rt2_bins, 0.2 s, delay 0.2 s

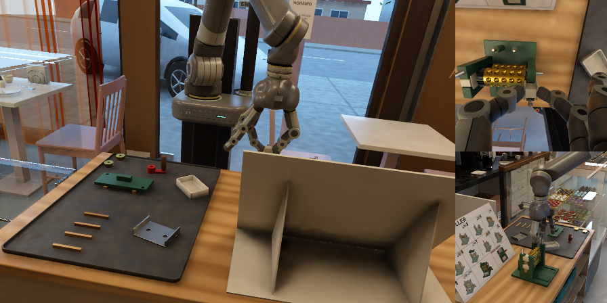R 508 267 161, 0 0 -100, -1 -100 0, 17, tips 0 -22 175, 30 102 174, 0 18 178, -30 95 176. Base. Camera 1291 245 464, -91 -10 -39, -14 99 9

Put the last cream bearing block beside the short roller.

0 128 128 124 128 128 128 251 128 128 128 128 128 128 128 128 128 128 128 128 128 128 128
